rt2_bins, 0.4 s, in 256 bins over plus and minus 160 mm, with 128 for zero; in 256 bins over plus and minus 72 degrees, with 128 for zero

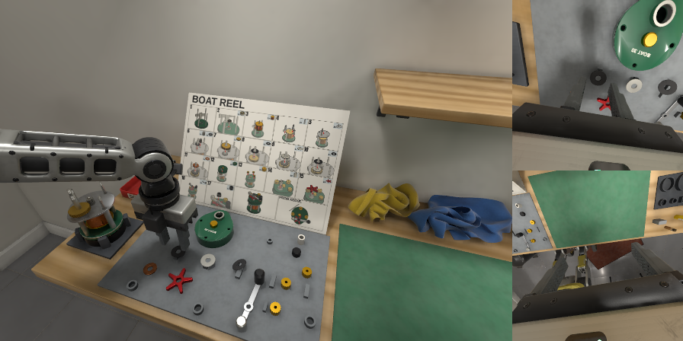R 370 -330 362, 0 0 -100, 0 -100 0, 110. L 425 270 46, 0 0 -100, -8 -100 0, 39. Base. Head 13 36. Camera 126 20 482, 79 18 -58, 23 -97 0

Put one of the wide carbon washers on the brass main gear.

0 128 128 128 128 128 128 0 128 128 126 128 128 128 164 128 128 128 128 128
